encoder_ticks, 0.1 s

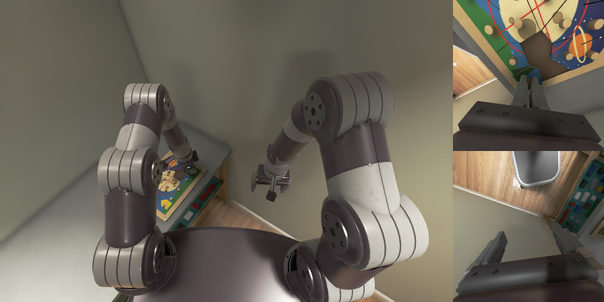R joints -14 14 34 119 0 13 14, 328 -124 922, 0 0 -100, 0 100 0, 94. L joints 2 54 17 97 33 11 -104, 453 182 798, 5 -10 -99, 93 36 1, 11. Torso joints 744. Base. Camera 14 5 1608, 56 3 -83, 6 -100 0
1892,2204,2439,3400,2047,2197,2205,94,2075,2667,2240,3148,2424,2176,866,11,744,0,0,2048

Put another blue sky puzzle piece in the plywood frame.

1891,2204,2439,3400,2047,2197,2205,94,2074,2670,2244,3143,2430,2174,861,0,744,0,0,2048
